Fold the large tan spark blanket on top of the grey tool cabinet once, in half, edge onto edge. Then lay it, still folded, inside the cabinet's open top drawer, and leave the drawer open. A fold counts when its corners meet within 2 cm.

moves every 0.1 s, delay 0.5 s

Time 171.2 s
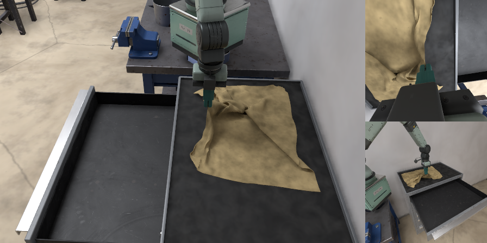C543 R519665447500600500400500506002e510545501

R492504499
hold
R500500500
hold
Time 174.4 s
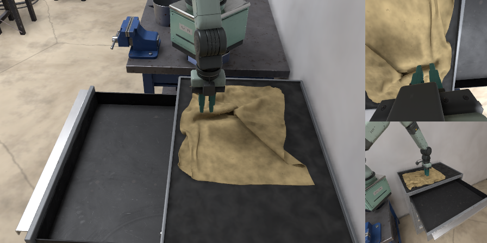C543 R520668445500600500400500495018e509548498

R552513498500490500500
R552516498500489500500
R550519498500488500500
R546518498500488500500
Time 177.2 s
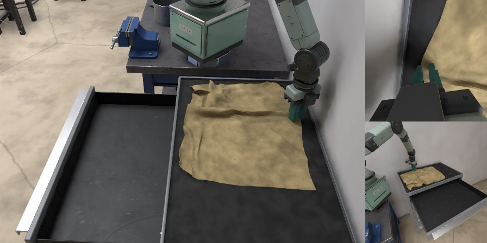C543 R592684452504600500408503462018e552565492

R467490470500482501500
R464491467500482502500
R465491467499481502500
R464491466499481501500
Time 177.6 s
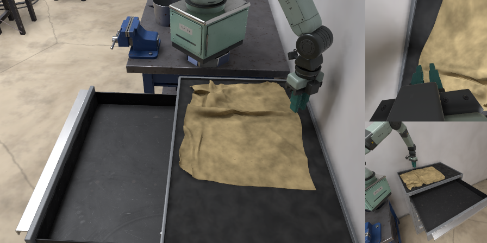C543 R590672450504600500409503459018e546558494

R466492469500482501500
R477495479500489501500
hold
hold
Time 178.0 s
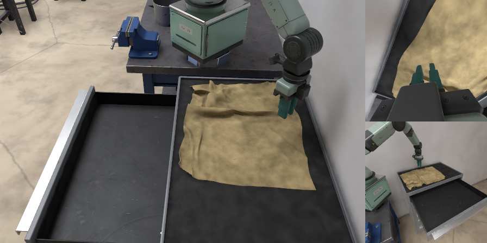C543 R576666438502600501422502437018e536559491

hold
R481502492499501500500
R462505485499503500500
R451507480500504500500
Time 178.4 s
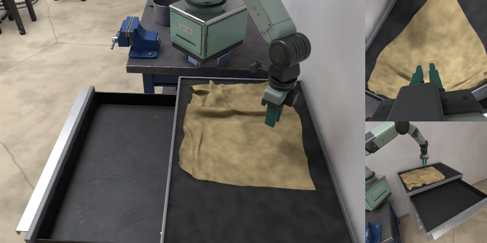C543 R564663425500600501439501421018e528564487

R453508480500504500500
R454507480499504500500e475515494
R454507480499504500500
R452507480500505500500
R453507481500504500500
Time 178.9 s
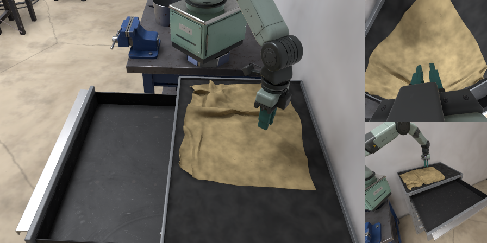C543 R556664422500600500437500422018e524565486

R453507481499504500500
R454507481499504500500
R453507480499504500500
R457507482499504501500
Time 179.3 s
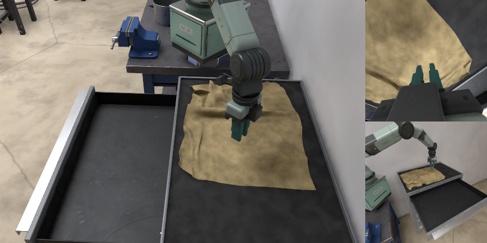C543 R537667414500600499433499426018e514571484

R471505488
hold
R499499499500500500500
hold
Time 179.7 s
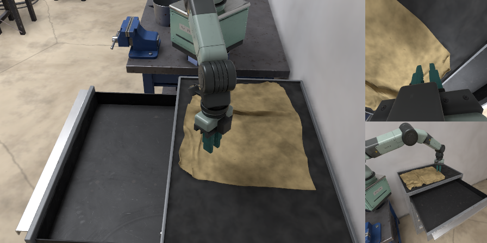C543 R520670406500600499429499429018e507580482

R500500500
R501502501
R506511507
R512520513501500500500
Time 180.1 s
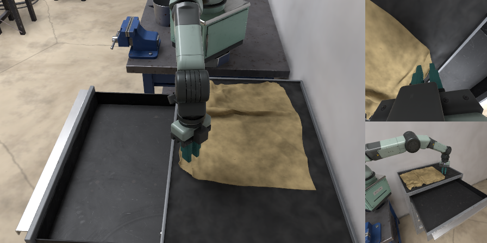C543 R505672400500600498426499433018e504589480

R515525515
R515525514501500500500
R509519509501500500500
R503512502
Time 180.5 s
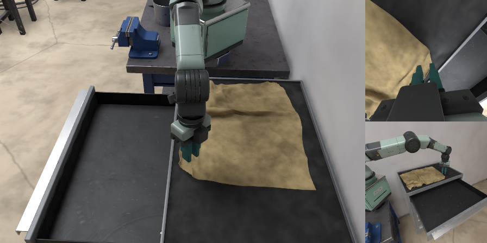C543 R506672400500600498426499433018e504589480

R497506497
R495502496
R494497495
R494494494
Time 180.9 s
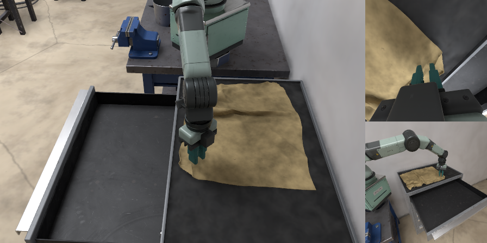C543 R511681406500600500426499433018e504588480

R492494493
R491495493498500501500
R491498492497500501500
R490499491496500502500
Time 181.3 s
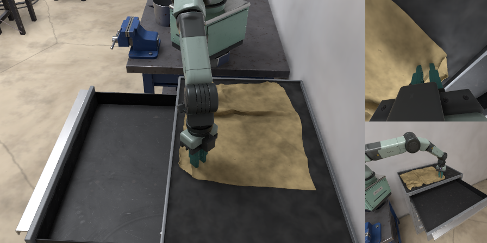C543 R511685406500600500426500433018e505591480

R490503491
R491505491498500501500
R492507492
R492506493
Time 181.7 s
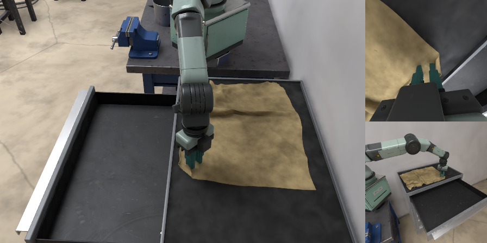C543 R508682403499600499426499433018e504592479

R494505495
R496504497
R498503498
hold
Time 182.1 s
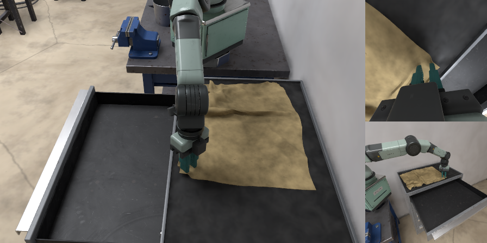C543 R504683399498600495426495433018e504596479

R500502500500500500500
hold
R500502500500500500522
R500497500
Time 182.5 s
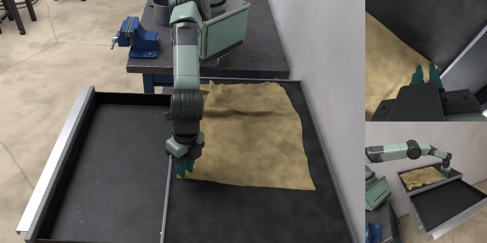C543 R501685397498600495426495433018e505602478

R500490502
R500478507
R501469515
R506467526500497500500e483439515
R514473535501493500500
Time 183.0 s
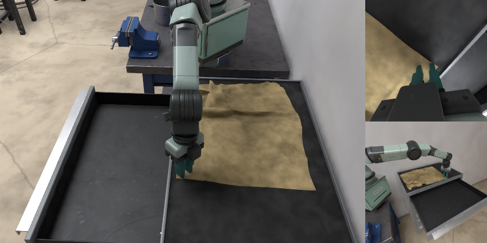C543 R501685397498600495426495433018e505603478

R521483541501489500500
R526490545501486500500
R528495547502484500500
R528496546502484499500
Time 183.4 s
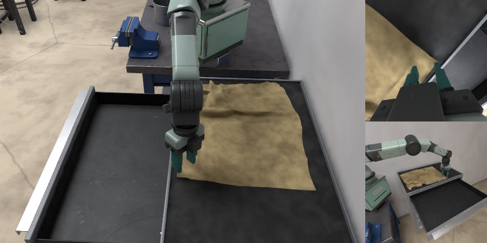C543 R501679399498600495426495433040e502591480

R528496546502485499500
R526496546502485500500
R527496546502485500500e505475516
R527496546502485500500e506478515
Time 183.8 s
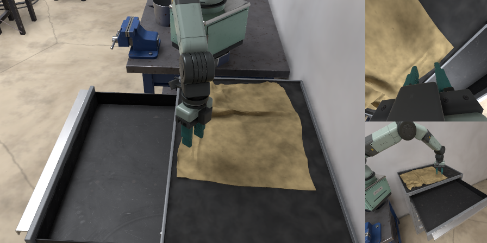C543 R509669416498600495436495423040e499568488

R528496546502485500500
R528496546502485500500
R527496546501485500500
R526497545501485500500
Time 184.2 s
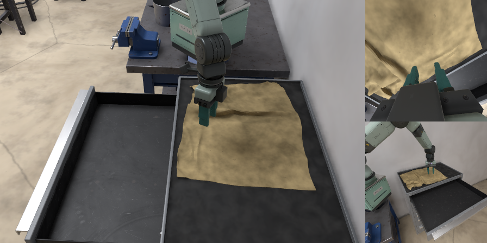C543 R520668435499600497455497411040e501554495

R524500545502487500500
R521505543502490499500
R519509541
R518511540500498500500
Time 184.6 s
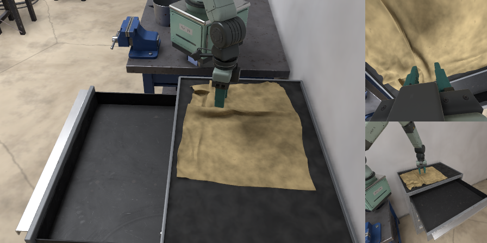C543 R530666452499600498473498404040e505545502

R516512539
R514513536
R509509524
hold
